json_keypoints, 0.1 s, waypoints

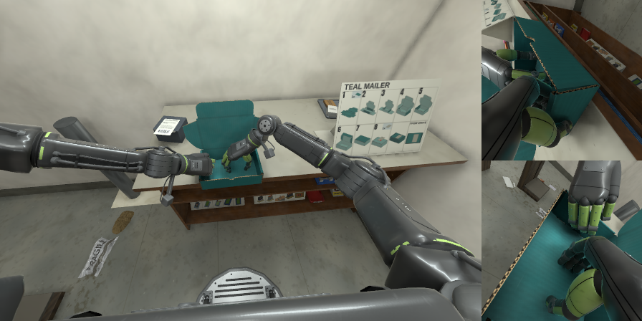R 507 -21 837, 0 1 -100, -4 100 1, 52, tips 15 15 123, 21 81 125, 4 82 125, -13 83 122, -28 85 109. L 500 119 853, 62 15 -77, -5 99 16, 4, tips 16 -39 123, 22 -58 124, 4 -56 124, -13 -68 122, -18 -35 87. Base. Head -4 49. Camera 98 -3 1353, 66 -5 -75, -7 -100 0
{"right": {"points": [506.4, -22.0, 956.9, 508.1, -56.9, 836.6, 505.2, 15.0, 837.2], "thumb": [15.4, 15.0, 123.5], "index": [21.1, 81.4, 125.2], "middle": [4.1, 82.4, 124.8], "ring": [-12.8, 83.4, 121.6], "little": [-27.8, 85.2, 109.4]}, "left": {"points": [425.5, 101.0, 945.1, 499.7, 130.8, 854.8, 500.8, 107.4, 851.1], "thumb": [16.2, -38.6, 123.1], "index": [22.1, -58.3, 123.5], "middle": [4.0, -56.3, 124.4], "ring": [-12.6, -67.5, 121.9], "little": [-18.4, -35.2, 87.4]}, "base": [0.0, 0.0, 0.000], "head": [-0.069, 0.850]}

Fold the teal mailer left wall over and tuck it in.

{"right": {"points": [506.3, -24.1, 946.6, 507.6, -61.3, 826.6, 504.6, 13.0, 826.6], "thumb": [15.5, 12.0, 123.9], "index": [21.2, 82.1, 125.5], "middle": [4.1, 82.1, 124.9], "ring": [-12.7, 83.5, 121.5], "little": [-27.7, 84.8, 109.3]}, "left": {"points": [426.5, 97.3, 938.3, 499.8, 127.9, 847.8, 500.7, 108.2, 844.1], "thumb": [20.1, -64.1, 111.5], "index": [21.5, -52.0, 121.3], "middle": [4.6, -46.3, 119.5], "ring": [-12.6, -67.4, 121.9], "little": [-19.2, -35.4, 87.1]}, "base": [0.5, -0.1, 0.000], "head": [-0.078, 0.848]}
